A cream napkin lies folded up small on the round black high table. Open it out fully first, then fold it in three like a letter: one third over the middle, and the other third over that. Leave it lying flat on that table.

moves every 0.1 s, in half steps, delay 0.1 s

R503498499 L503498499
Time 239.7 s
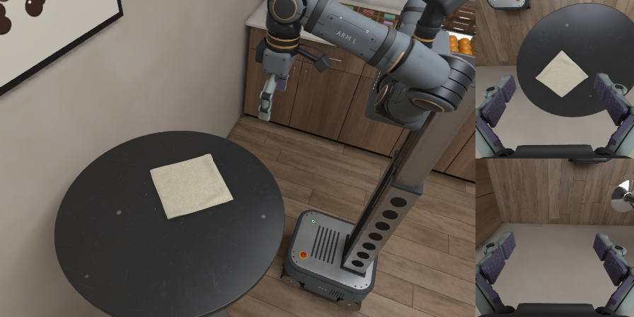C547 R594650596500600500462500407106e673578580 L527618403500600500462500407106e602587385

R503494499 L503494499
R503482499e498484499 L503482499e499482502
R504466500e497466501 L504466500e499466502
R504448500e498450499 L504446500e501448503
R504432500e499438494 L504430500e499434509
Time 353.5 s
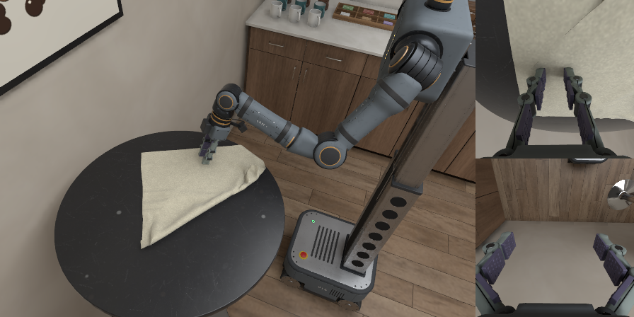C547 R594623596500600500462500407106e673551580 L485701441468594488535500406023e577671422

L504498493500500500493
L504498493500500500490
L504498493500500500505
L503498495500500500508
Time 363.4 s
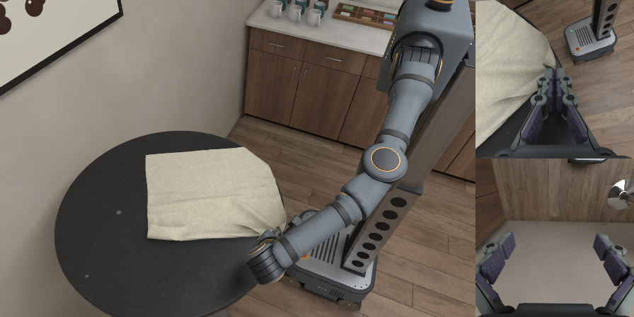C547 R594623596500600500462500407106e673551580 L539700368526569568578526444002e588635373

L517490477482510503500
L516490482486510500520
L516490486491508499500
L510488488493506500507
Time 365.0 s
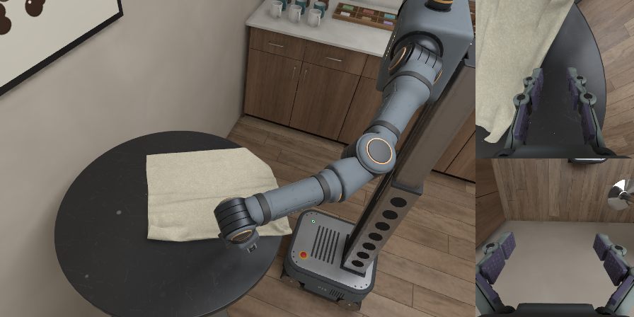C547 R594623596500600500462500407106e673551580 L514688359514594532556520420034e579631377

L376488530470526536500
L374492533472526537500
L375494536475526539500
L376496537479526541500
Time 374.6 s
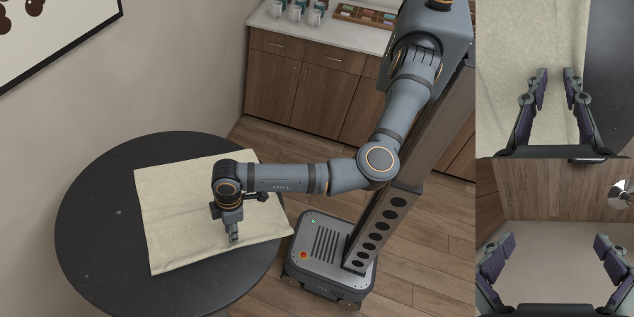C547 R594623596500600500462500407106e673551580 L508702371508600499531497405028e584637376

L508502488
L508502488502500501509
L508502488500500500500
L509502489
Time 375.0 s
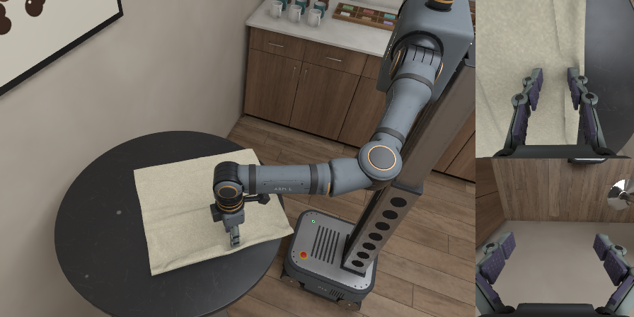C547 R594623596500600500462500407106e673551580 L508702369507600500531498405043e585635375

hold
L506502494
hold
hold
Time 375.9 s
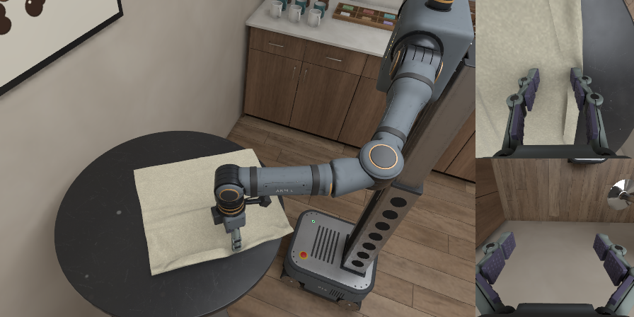C547 R594623596500600500462500407106e673551580 L509702368508600500531498405050e585635374

L508504488
L509502489497500501507
L509504489
L509502489497500501508
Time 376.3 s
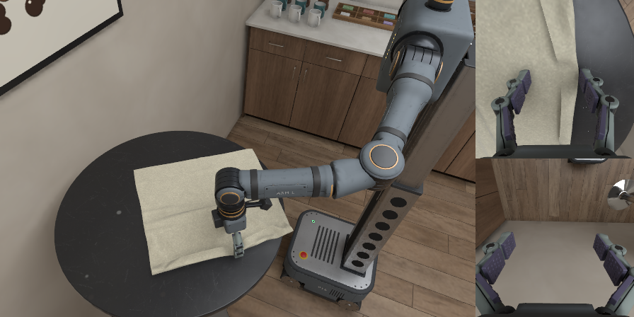C547 R594623596500600500462500407106e673551580 L510703366508600500530497405072e585634374

L509504489
L508504488500500500508
L508504488
L508504488500500500509
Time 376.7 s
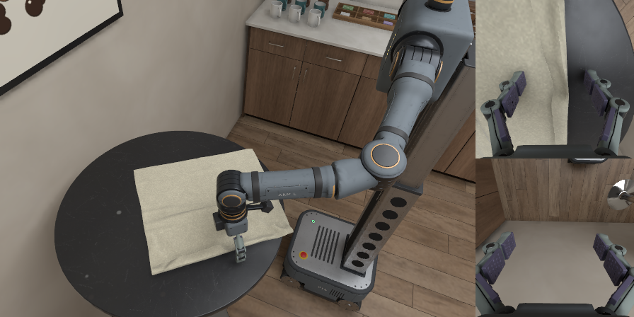C547 R594623596500600500462500407106e673551580 L510704364507600499531497405085e586633373

L509504489
L508506491
hold
hold
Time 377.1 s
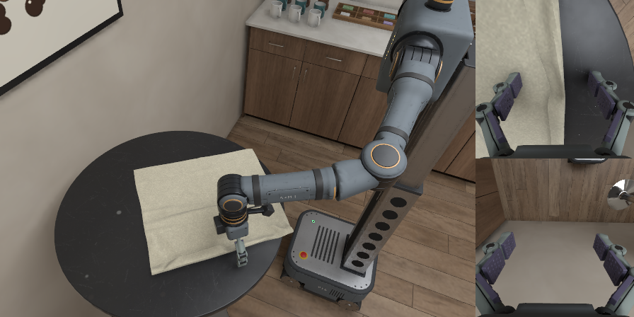C547 R594623596500600500462500407106e673551580 L511705362507600499530497405093e586633373

hold
hold
L504478498498500499497
L498456499
L478446500497500505481
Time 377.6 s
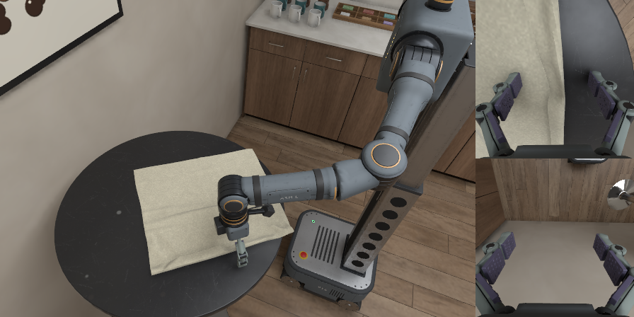C547 R594623596500600500462500407106e673551580 L511704362507600499531497405092e586631373

L456452502496500509464
L435466506494500513500
L422480507495500516466
L414490509492500516500
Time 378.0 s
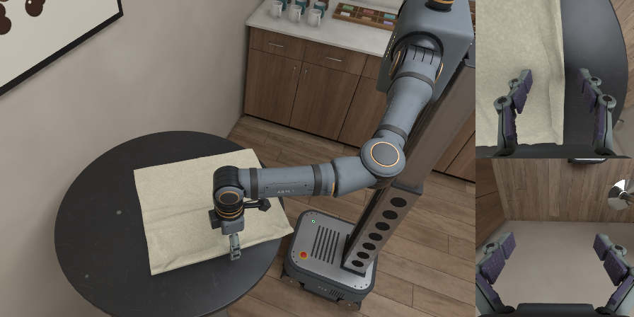C547 R594623596500600500462500407106e673551580 L506698362504600498531497405059e584633375

L411494509491500518477
L411496509491500518500
L414498509491500518481
L428506509492500516500
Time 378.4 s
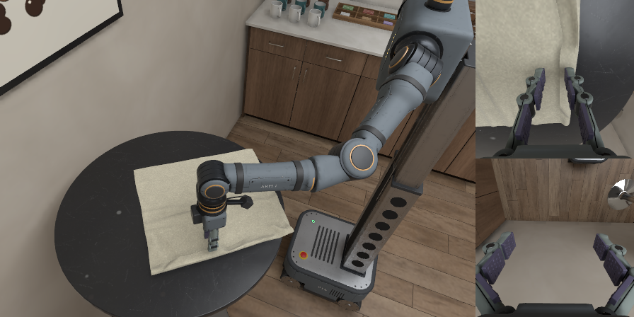C547 R594623596500600500462500407106e673551580 L491697363495600494531496405017e572641387

L447518509
L468528506
L486532503497500505508
L497526498
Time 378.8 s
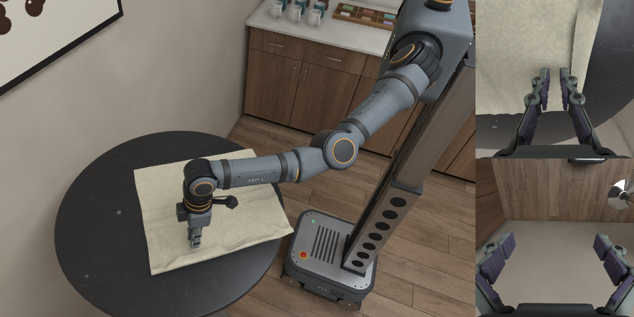C547 R594623596500600500462500407106e673551580 L483699363490599492532496405015e566641393

L504514493501500503517
L506504490
L508502488502502501518
L508504488502502501500
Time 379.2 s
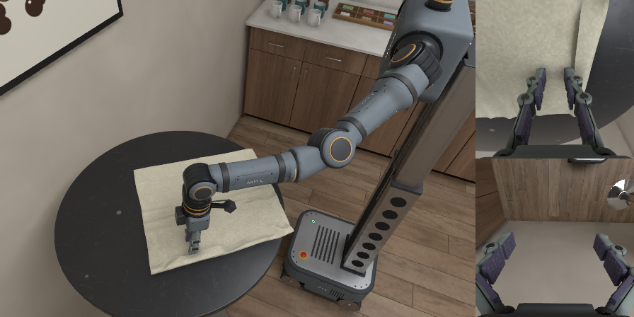C547 R594623596500600500462500407106e673551580 L482702362488599492532496405034e566641394

L506504487502500501511
L507504485502500501500
L507504485502500501512
L509504487
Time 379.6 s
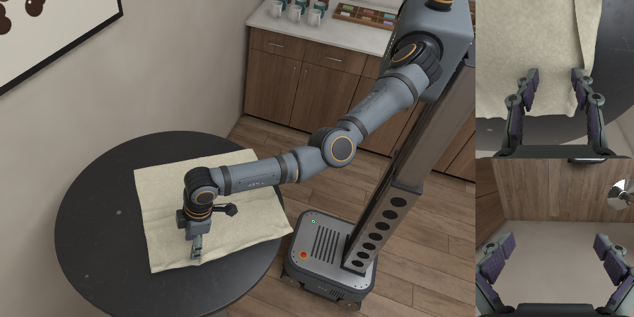C547 R594623596500600500462500407106e673551580 L483702361488599493531497405049e566641394

L509504487500500500511
L509504487500500500500
L509504487500500500512
L508504488
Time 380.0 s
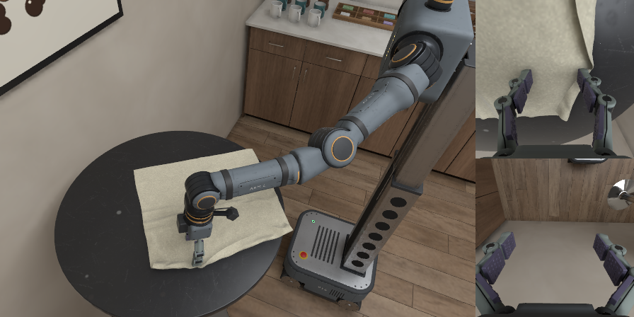C547 R594623596500600500462500407106e673551580 L483703358488599494531498405068e565640393

L506504487500500500511
L506506487
L506506487502500501511
L508506488
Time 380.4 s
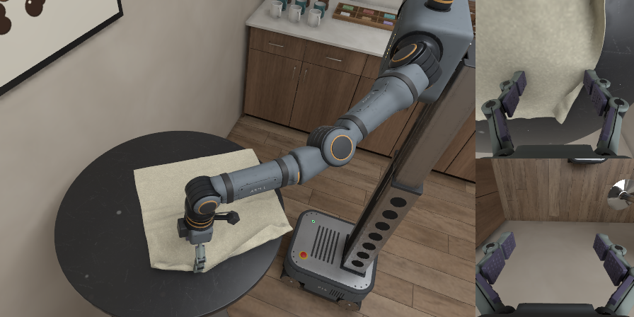C547 R594623596500600500462500407106e673551580 L484704356488599494531498405082e565639394

L508506488
hold
L506502494
hold
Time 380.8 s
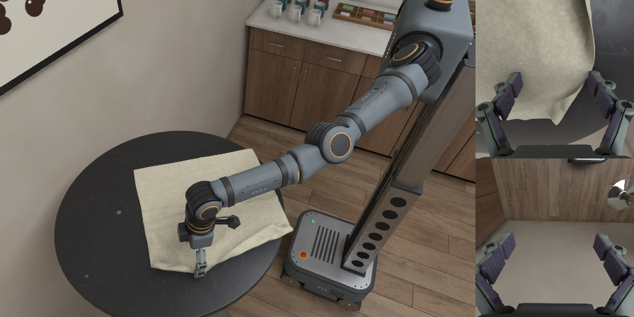C547 R594623596500600500462500407106e673551580 L484705354487599495531499405091e563637394

hold
hold
hold
L504472500
L506444502498500499490
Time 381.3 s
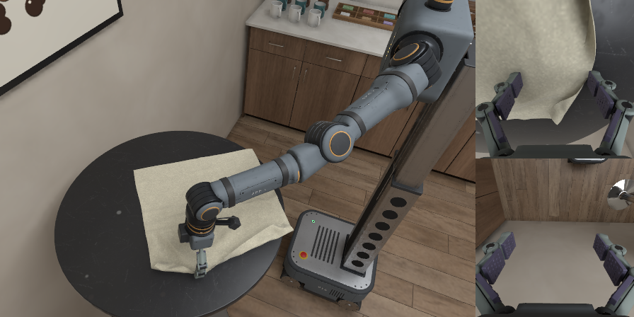C547 R594623596500600500462500407106e673551580 L484705354487599495531500405091e563637394

L519424512500496493490
L539424528505492484468
L561444549512486474500
L581464563516480468468
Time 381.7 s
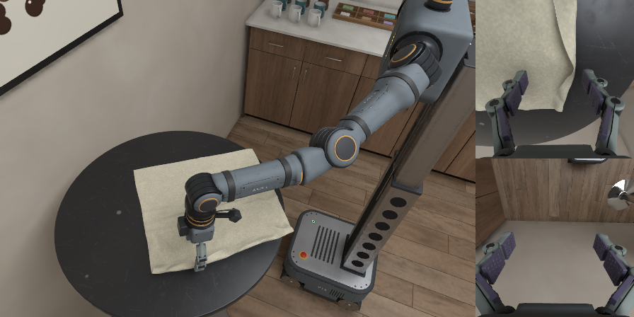C547 R594623596500600500462500407106e673551580 L486697355490599495533499405071e567637391

L590482572521478464500
L597492571525476461475
L598498570526476462500
L601500565528474463489
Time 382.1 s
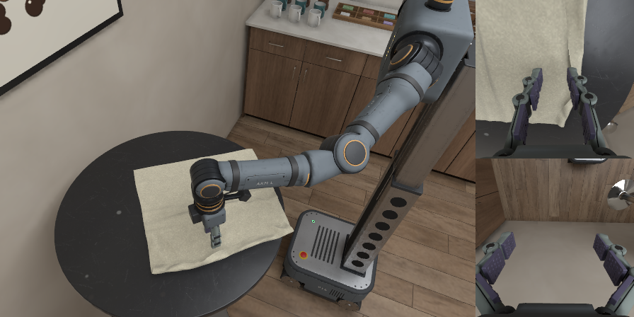C547 R594623596500600500462500407106e673551580 L499693366508600505543501410026e573639385

L603502561528474463500
L604504557527476465495
L602508551527476465500
L596512547523480467500
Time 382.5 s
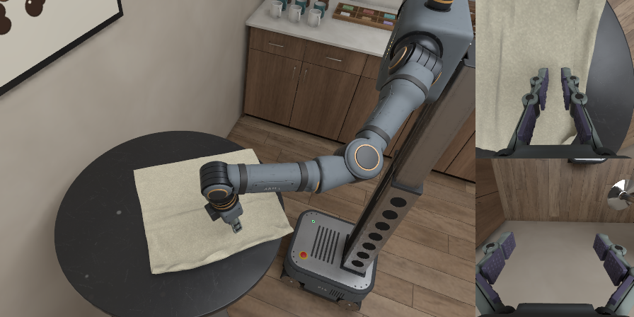C547 R594623596500600500462500407106e673551580 L513694375524595520555504417016e580637379

L576520537516486472500
L552530526505494477500
L530536517497500482500
L515538510493504486507
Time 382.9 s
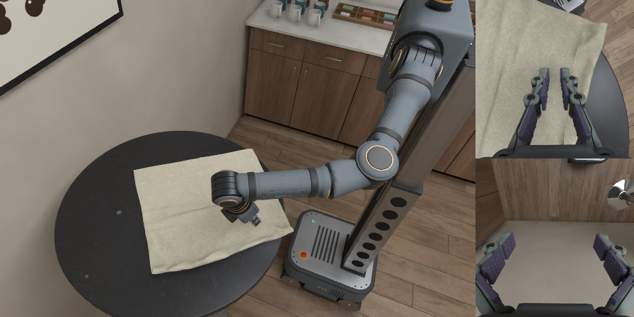C547 R594623596500600500462500407106e673551580 L523696380534590529561502421016e583637376

L509528504
L508516498496502495515
L512504493498500499500
L514502490502500501510
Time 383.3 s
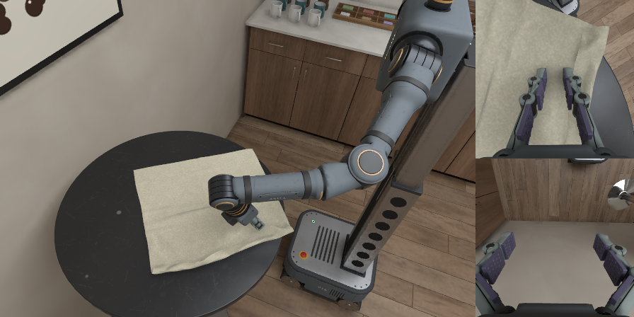C547 R594623596500600500462500407106e673551580 L524701380540588526560496420031e582642380

L515502488
L512502489502498501512
L512502489
L511502490499498502511
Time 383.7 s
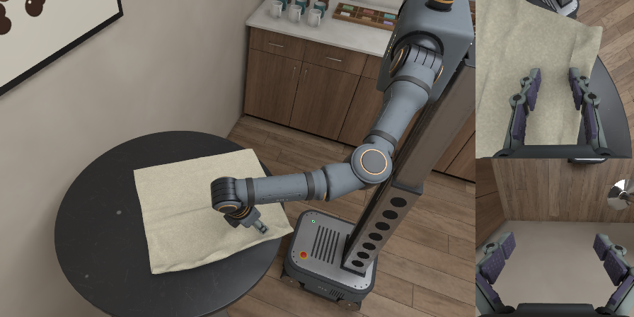C547 R595623596500600500462500407106e673551580 L526701379539588526560497420045e583641379

L512502489499500502500
L514502490500500500511
L514504490502500501500
L515504491502498501511
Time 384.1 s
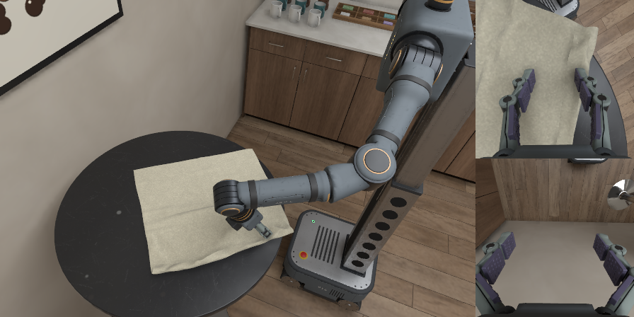C547 R594623596500600500462500407106e673551580 L527702377539588527560498420062e584639377

L515504491
L515504491500500500511
L514504493500500500500
L514504493500500500511
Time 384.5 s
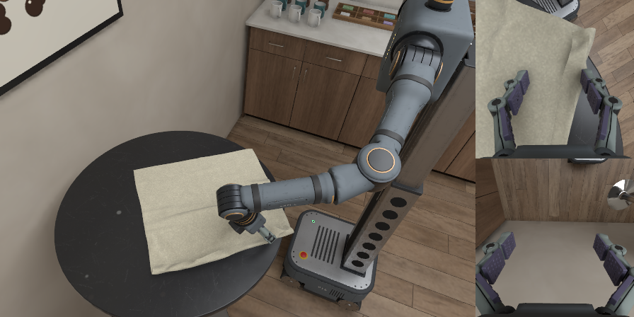C547 R594623596500600500462500407106e673551580 L529703376538588528561499421078e586637375

L515504491
L517504492499500502511
L516504494
L516506494
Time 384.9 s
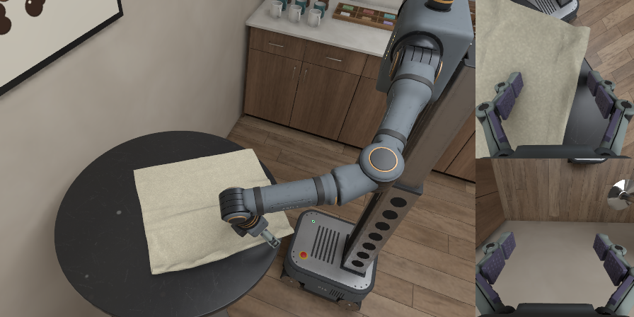C547 R594623596500600500462500407106e673551580 L531704374538588528561499421097e587635373

hold
hold
hold
hold
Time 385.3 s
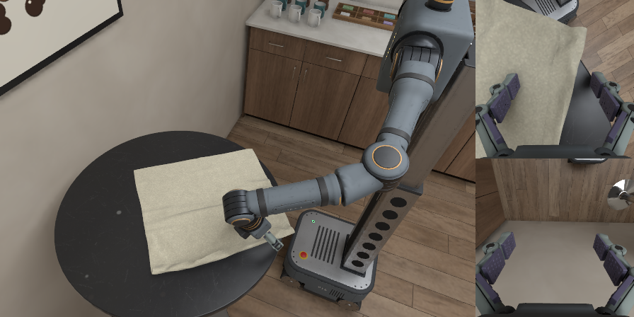C547 R594623596500600500462500407106e673551580 L532705374537588528561499421098e588634373

hold
L499472497498500499495
L489444495497500501477
L468426491493504507500
L445426486490510515460
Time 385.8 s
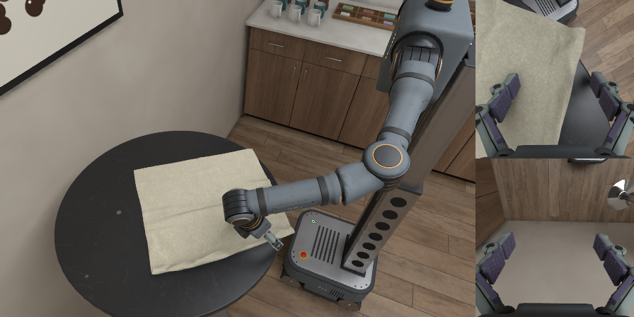C547 R594623596500600500462500407106e673551580 L531702373538588528561499421097e587632372

L425444483484514525460
L410464478480518532460
L402480475477520535466
L399490473478522538467
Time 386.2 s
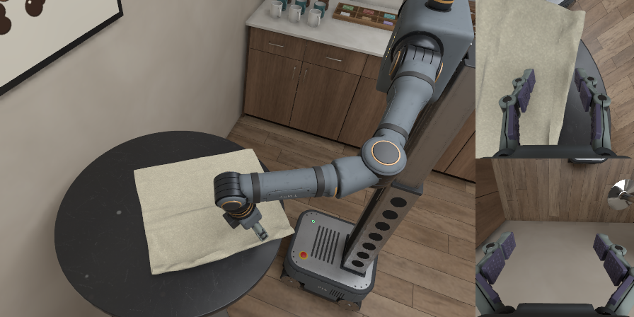C547 R594623596500600500462500407106e673551580 L521693371530593520556499417051e584631374

L401498472480520535500
L405504470481518533488
L412510470484516528500
L418514469486514526487
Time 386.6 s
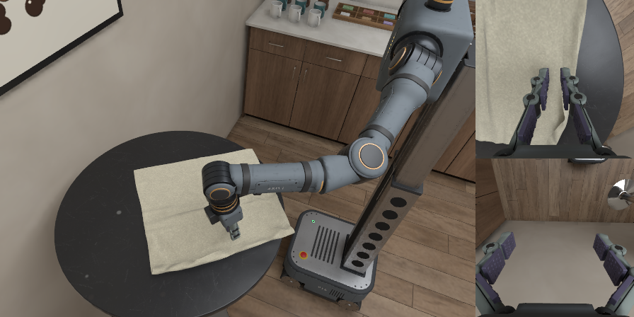C547 R594623596500600500462500407106e673551580 L506692366514599508548500412013e578637380

L422518469488512523500
L430522469489512521500
L446530477491510518500
L464536482
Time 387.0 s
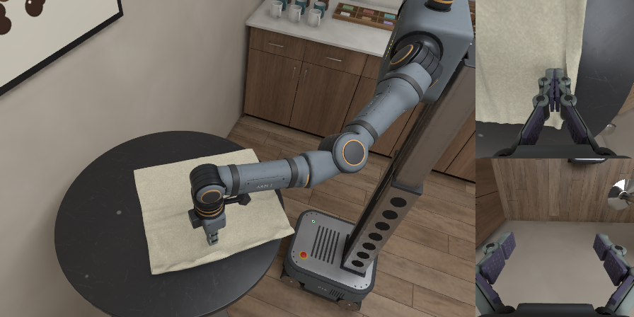C547 R594623596500600500462500407106e673551580 L493695360501600501541501409000e567638390

L483536482494504510500
L493530477495502508500
L499520468494502510500
L499510461494500513500
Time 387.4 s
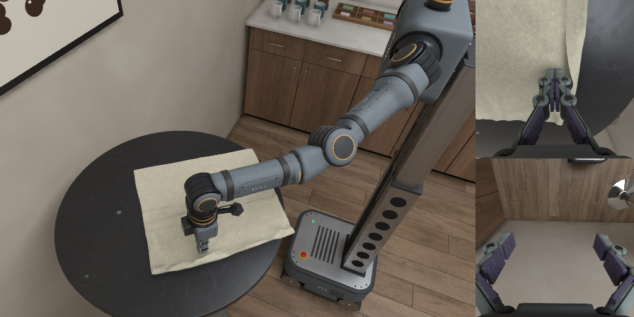C547 R594623596500600500462500407106e673551580 L489700358497600499539500408000e565638392

L491502459492500516500
L485498460492500521500
L476496463490500522500
L471494467489500524500
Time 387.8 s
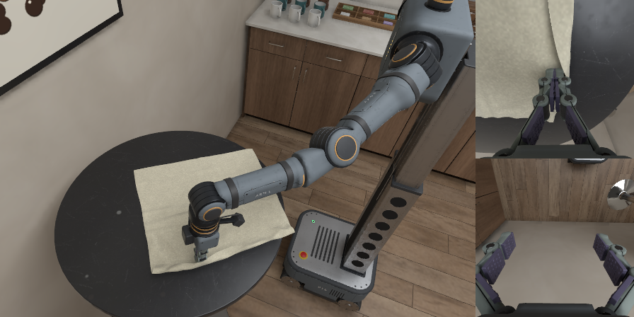C547 R594623596500600500462500407106e673551580 L487702351488599495539500408000e567637390

L467494474489500524500
L465494477489500524500
L461494482488500526500
L459496483488500526500
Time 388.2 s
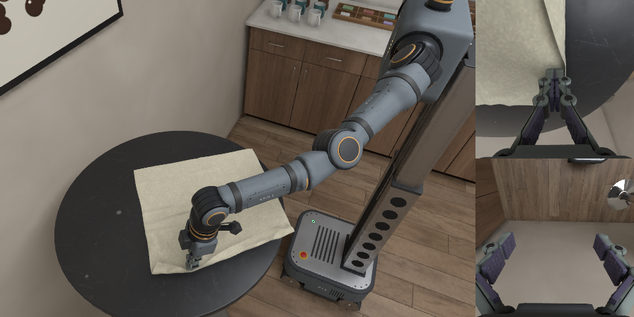C547 R594623596500600500462500407106e673551580 L483702347478597491539500408000e568638390

L458496485488500526500
L458496487490500527500
L457496489488500526500
L456496491488500526500
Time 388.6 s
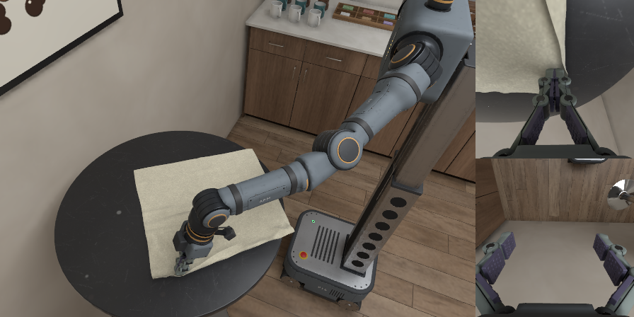C547 R594623596500600500462500407106e673551580 L476701345466593485539500408000e568638390

L456496491488500526500
L458496492489500524500
L470496495493500519500
hold
